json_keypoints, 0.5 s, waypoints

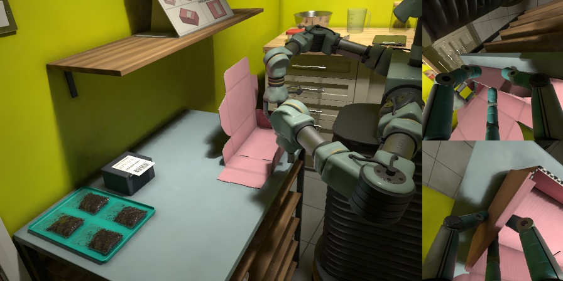R 465 9 839, 0 0 -100, 1 100 0, 3, tips 0 -15 146, 6 4 144, -4 4 145. L 325 257 885, 13 -68 -73, -12 72 -69, 39, tips 0 25 147, 25 -14 147, -24 -14 147. Base. Camera 87 1147 1413, 45 -75 -48, -88 -47 -8
{"right": {"points": [465.4, 8.2, 959.0, 464.9, -3.2, 839.0, 465.2, 20.3, 839.1], "thumb": [0.0, -15.4, 145.9], "index": [6.4, 4.1, 144.4], "middle": [-4.4, 4.3, 145.5]}, "left": {"points": [308.7, 338.2, 971.7, 321.1, 278.1, 864.5, 328.1, 236.2, 904.8], "thumb": [0.0, 25.2, 146.5], "index": [25.2, -14.4, 146.5], "middle": [-23.8, -14.1, 146.7]}, "base": [0.0, 0.0, 0.000]}

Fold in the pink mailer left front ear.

{"right": {"points": [464.8, 8.0, 956.5, 464.2, -8.2, 836.4, 464.7, 25.1, 836.6], "thumb": [0.0, 4.4, 134.6], "index": [-15.2, -8.8, 127.5], "middle": [17.8, -10.4, 126.2]}, "left": {"points": [300.4, 379.9, 926.8, 312.9, 311.1, 827.2, 318.1, 282.7, 855.7], "thumb": [0.0, 15.5, 146.5], "index": [17.7, -10.6, 146.5], "middle": [-15.1, -8.5, 146.7]}, "base": [0.2, 0.0, 0.000]}
